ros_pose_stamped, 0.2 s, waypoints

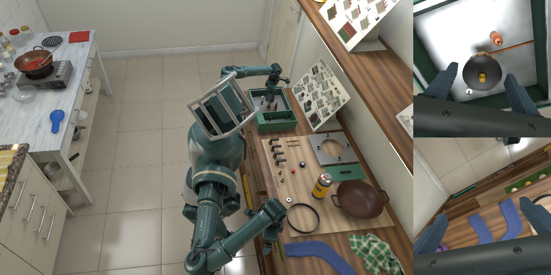R 271 -366 297, 0 0 -100, 0 100 0, 110. L 292 666 111, 0 0 -100, -25 -97 0, 72. Base. Camera 139 -852 1390, -12 65 -75, 99 16 -1
right_pose: {position: {x: 0.2708, y: -0.3655, z: 0.2969}, orientation: {x: 0.000, y: -1.000, z: 0.000, w: 0.000}}
right_gripper: {position: 0.1100}
left_pose: {position: {x: 0.2920, y: 0.6658, z: 0.1110}, orientation: {x: -0.992, y: 0.128, z: -0.002, w: 0.001}}
left_gripper: {position: 0.0721}
base: {forward: 0.0000, left: 0.0000, turn_left: 0.000}

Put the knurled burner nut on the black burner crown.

right_pose: {position: {x: 0.2707, y: -0.3657, z: 0.2969}, orientation: {x: 0.000, y: -1.000, z: 0.000, w: 0.000}}
left_pose: {position: {x: 0.2933, y: 0.6580, z: 0.1360}, orientation: {x: -0.991, y: 0.133, z: -0.002, w: 0.001}}
left_gripper: {position: 0.0451}
base: {forward: -0.0001, left: 0.0001, turn_left: 0.000}
